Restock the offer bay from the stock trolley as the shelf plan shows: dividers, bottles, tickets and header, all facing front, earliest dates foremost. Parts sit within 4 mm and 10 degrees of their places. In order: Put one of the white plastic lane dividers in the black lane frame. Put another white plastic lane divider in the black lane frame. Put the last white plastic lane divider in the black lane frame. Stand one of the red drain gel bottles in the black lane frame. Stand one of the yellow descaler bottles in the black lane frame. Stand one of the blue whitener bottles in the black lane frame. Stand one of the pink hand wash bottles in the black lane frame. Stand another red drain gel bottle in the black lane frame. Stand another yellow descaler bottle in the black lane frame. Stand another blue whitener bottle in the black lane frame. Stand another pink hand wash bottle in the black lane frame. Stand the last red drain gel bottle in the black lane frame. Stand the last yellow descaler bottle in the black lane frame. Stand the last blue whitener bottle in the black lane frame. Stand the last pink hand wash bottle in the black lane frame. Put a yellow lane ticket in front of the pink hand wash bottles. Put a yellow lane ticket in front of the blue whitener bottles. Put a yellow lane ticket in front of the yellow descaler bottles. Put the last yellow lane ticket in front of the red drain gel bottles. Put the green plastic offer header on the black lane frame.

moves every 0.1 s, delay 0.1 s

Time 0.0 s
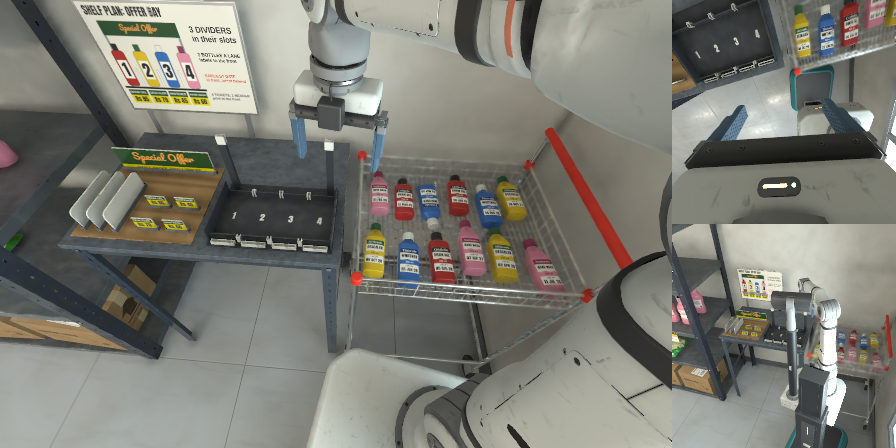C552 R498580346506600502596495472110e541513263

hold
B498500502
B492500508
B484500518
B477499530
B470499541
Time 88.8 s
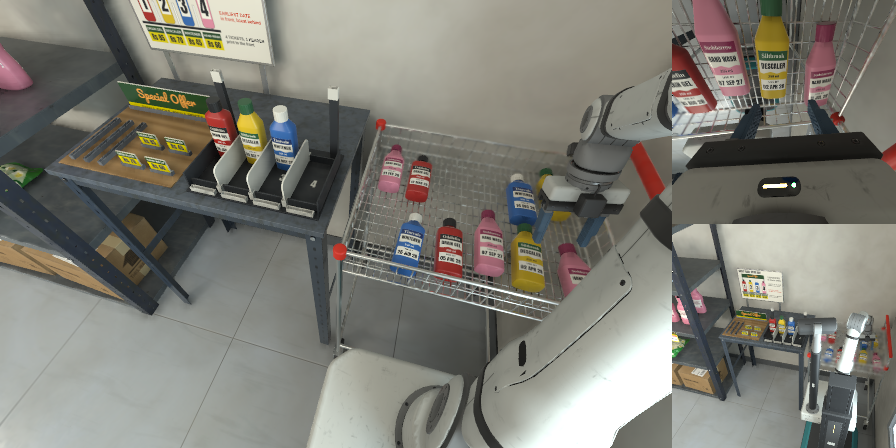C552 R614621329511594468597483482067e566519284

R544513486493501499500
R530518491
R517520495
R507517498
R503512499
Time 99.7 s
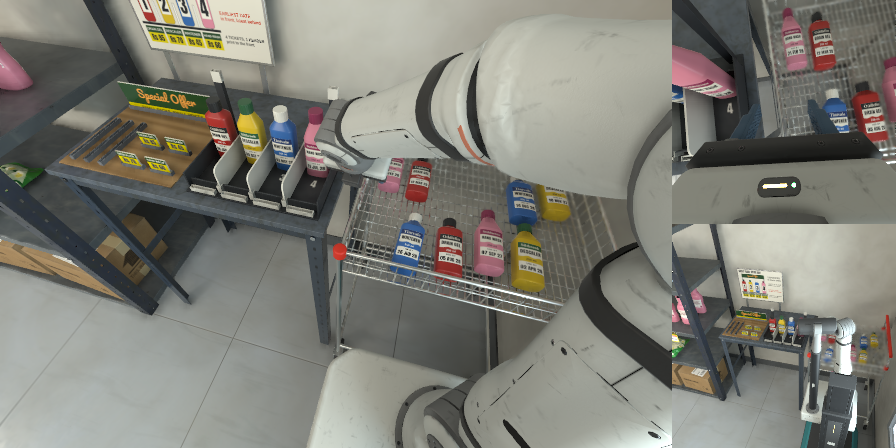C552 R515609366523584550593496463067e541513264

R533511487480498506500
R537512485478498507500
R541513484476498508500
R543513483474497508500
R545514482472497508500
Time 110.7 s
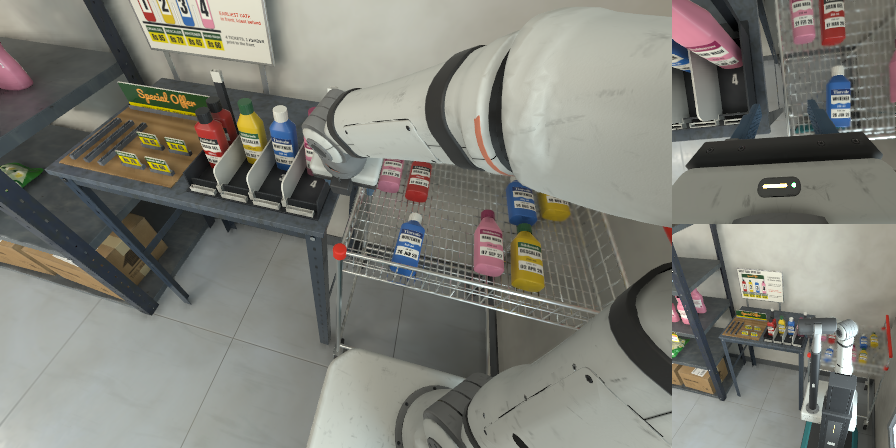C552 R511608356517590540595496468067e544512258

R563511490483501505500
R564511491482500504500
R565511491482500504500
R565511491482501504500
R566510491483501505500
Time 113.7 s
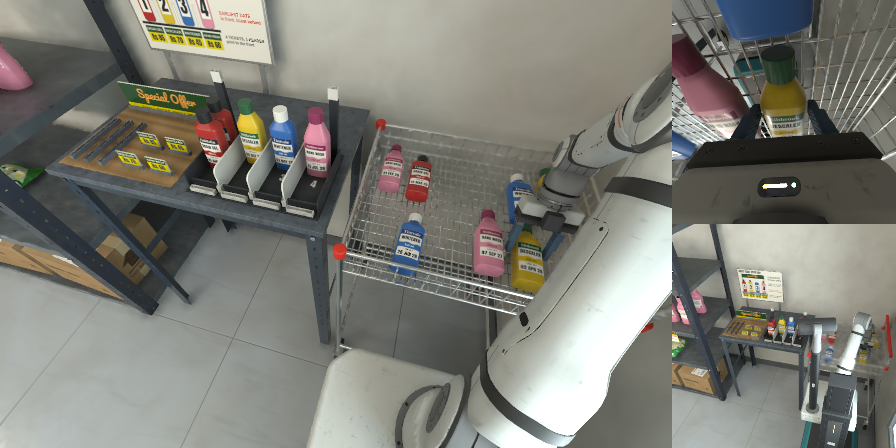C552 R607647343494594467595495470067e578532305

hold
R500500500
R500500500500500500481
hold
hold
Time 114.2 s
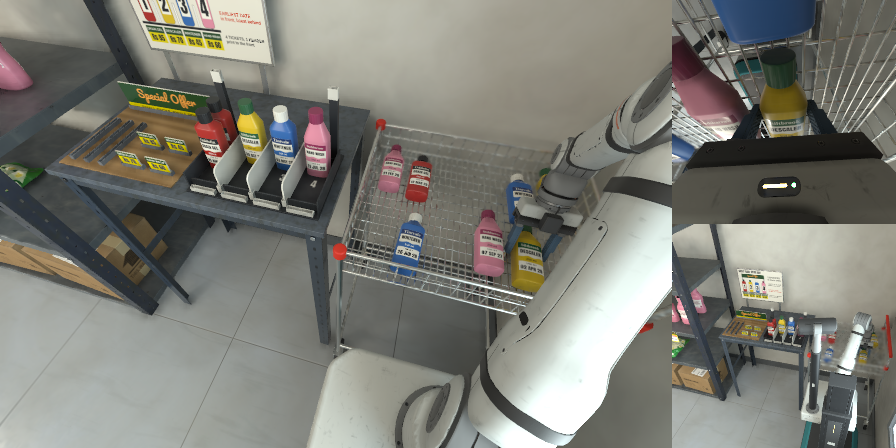C552 R607648343494594467595495470058e579533305

hold
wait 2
R500493499
R500484499
R499470500
R495458501
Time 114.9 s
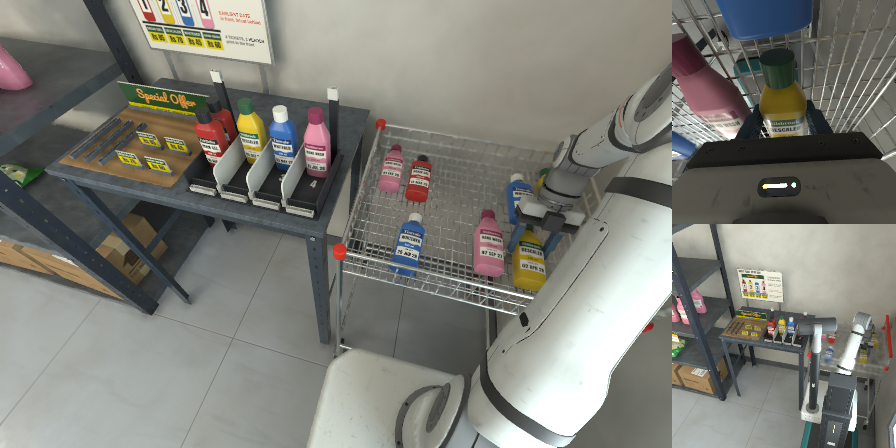C552 R607644342494594467595495470057e577530302

R482453505503500499500
R467454509506500498500
R452462512511500497500
R445470515514500496500
R442475516517500495500
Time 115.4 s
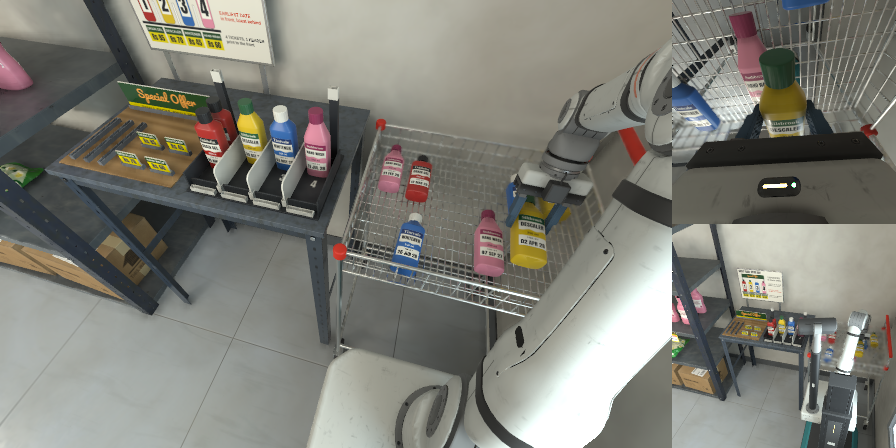C552 R591622346498598478595495469057e561519287

R441476517518499495500
R441476517518499495500
R441475517518499495500
R441476517519500495500
R441476516519499495500
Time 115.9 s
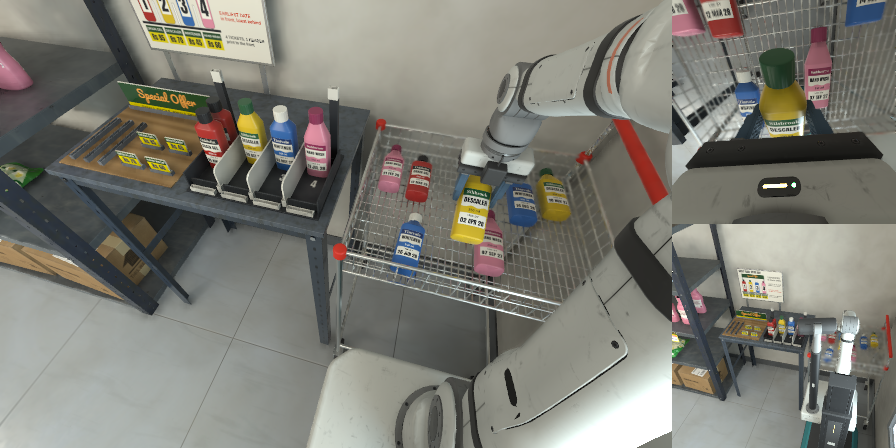C552 R561610355509599510595494468057e547513266

R441476517519499495500
R441475518519499495500
R441475518519499495500
R441475518518499495500
R441477518518499495500
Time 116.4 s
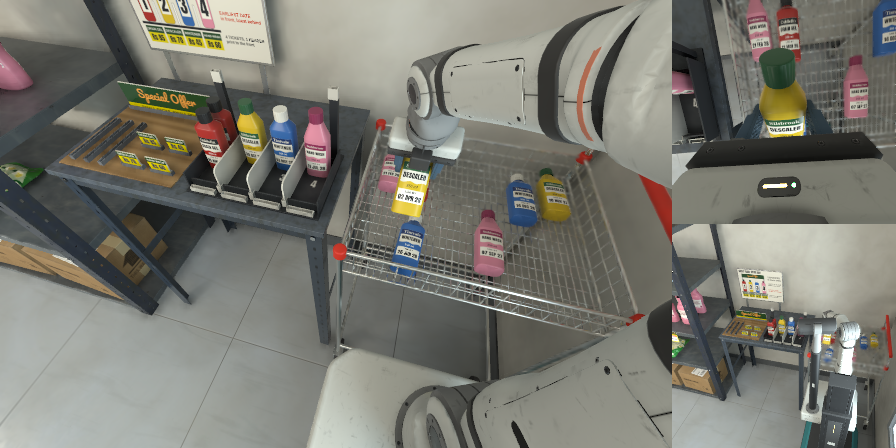C552 R531599363519589542595495468057e545512256

R440479519518499495500
R440483518518499495500
R439487518519499495500
R438490519519499495500
R437492521519499495500
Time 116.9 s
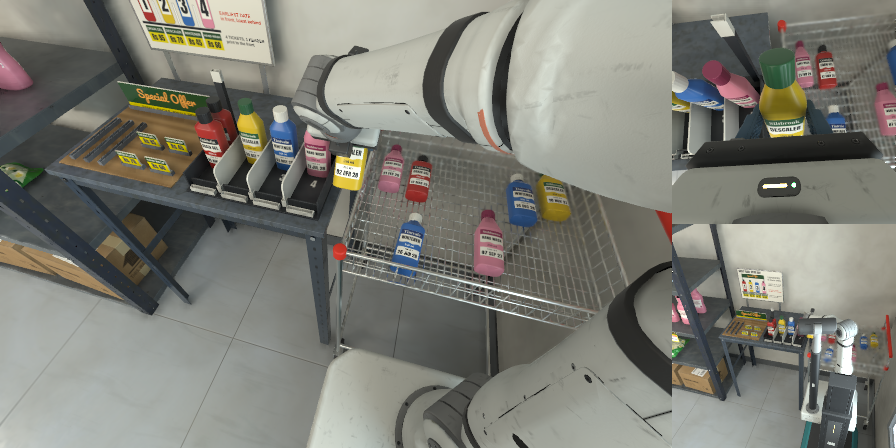C552 R500590372527568568594496467057e538513265

R437495522519499495500
R437496521519499495500
R438496520517499495500
R439497519514499496500
R445499518510499497500
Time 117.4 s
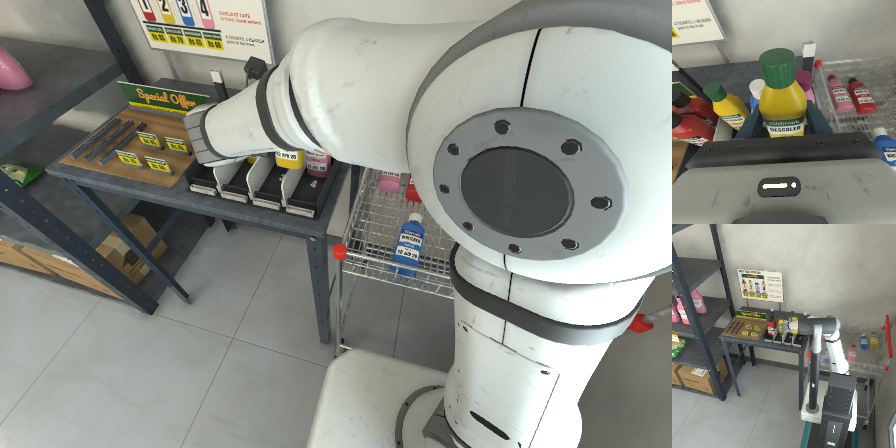C552 R464588384531539587594498467057e515520280

R451500517506499498500
R462500516
R470501513
R481500509
R489500505
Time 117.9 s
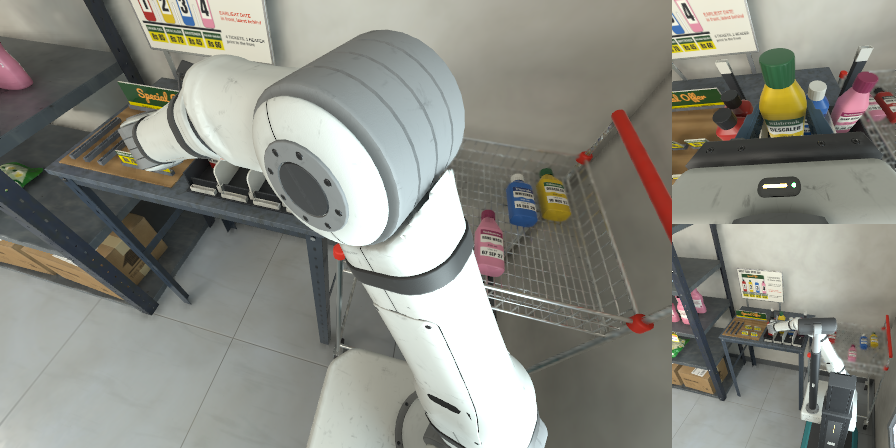C552 R445589392531534589594498467057e501529289

R495500503
hold
hold
hold
R501505500501500500500
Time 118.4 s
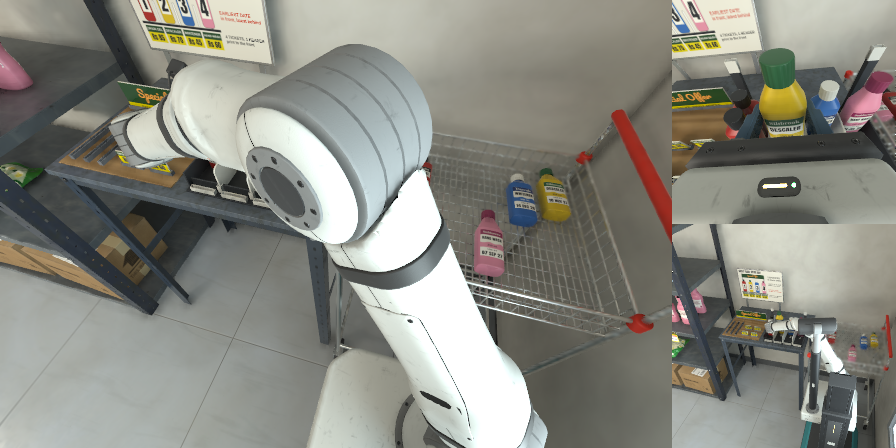C552 R444589393531534589595498468057e500530289

R501513501
R501525503501500500500
R501532504
R502533505
R502528504
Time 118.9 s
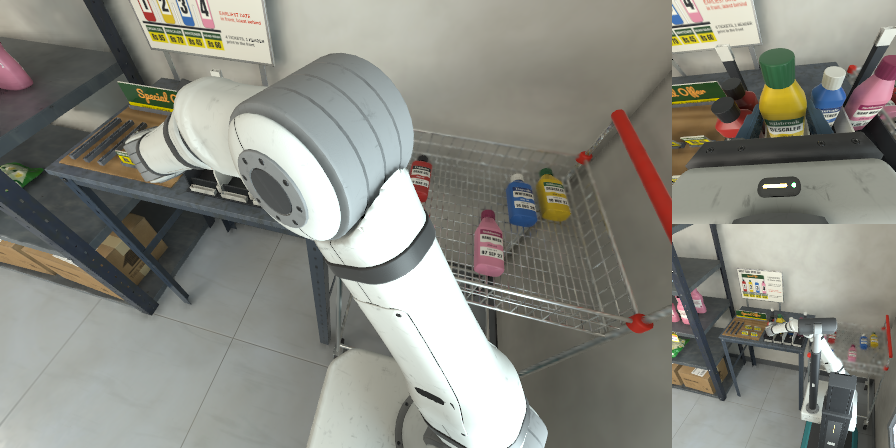C552 R444601394531533589595499468057e496534293

R501519503
R500513501
R500508500
R500506500
R500504500
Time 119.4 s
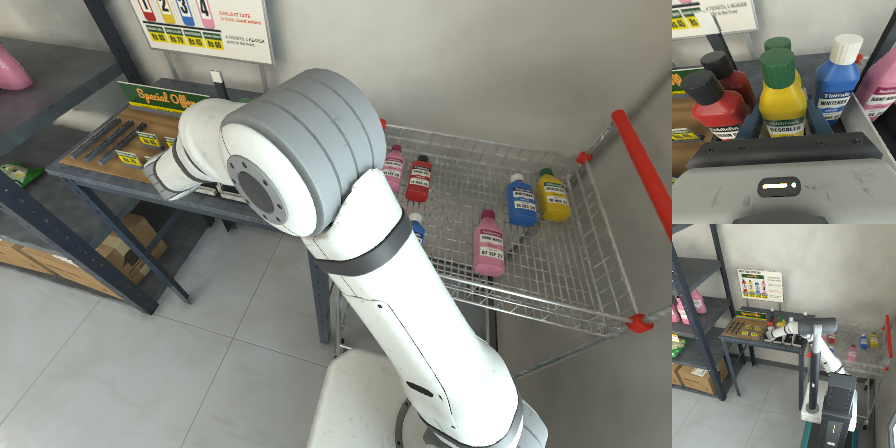C552 R445609395531533589595499468057e494537295

R501503500500500500514
hold
R501502499
hold
hold
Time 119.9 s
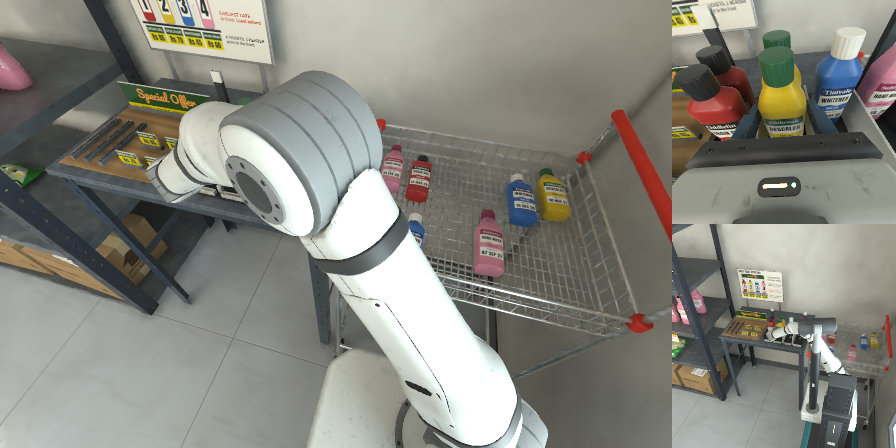C552 R445611395531533589595499468072e494537296

hold
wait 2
R498497494
R496494486
R493490477
R494488470
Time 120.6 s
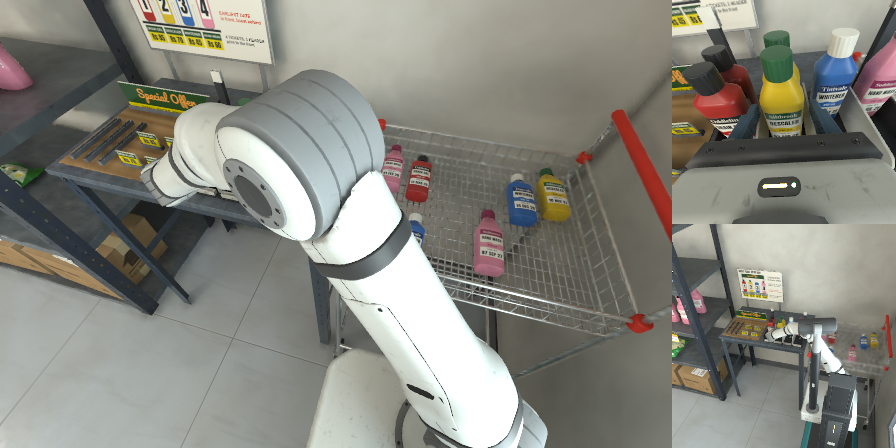C552 R443608388531533589595499468071e494535292

R505487464
R520488461497500501495
R541492466494500502500
R556498473490501503500
R565502479486501504500
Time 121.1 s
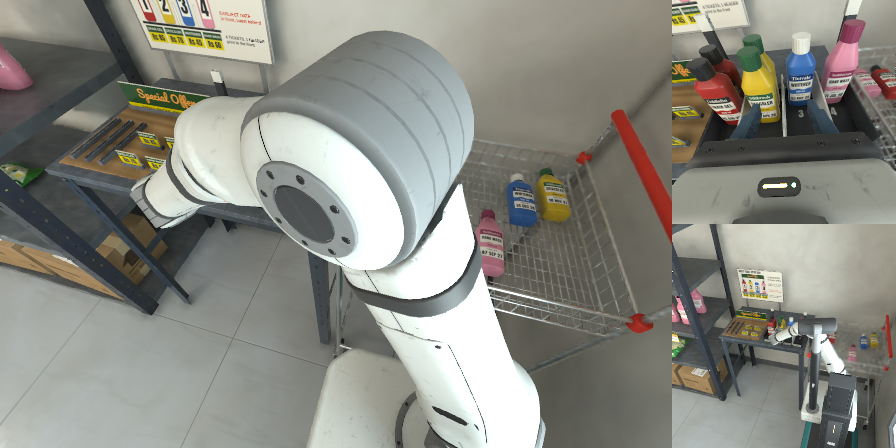C552 R457604372530540587595499468066e508523280

R566503479483500505500
R567504479482500505500
R566504481482500505500
R565505485482500504500
R564506489482500504500
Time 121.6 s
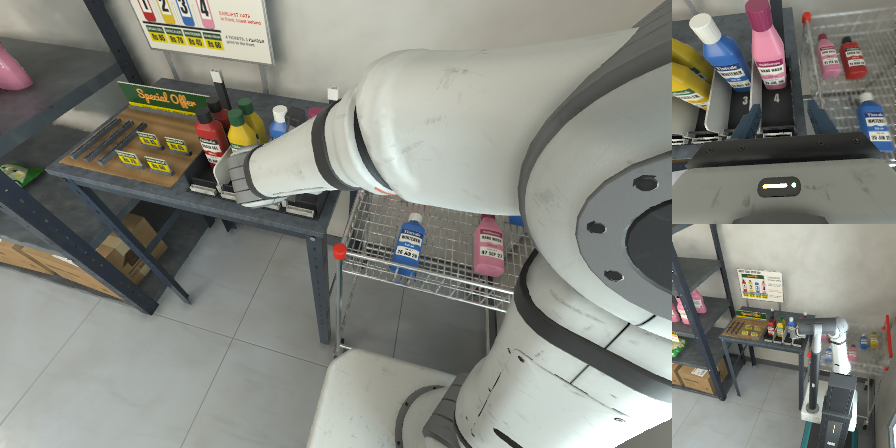C552 R491605362524567570595497469066e535513265

R559507495483501504500
R553506500485501504500
R549507504486500504500
R548507506486500503500
R547508509486500503500
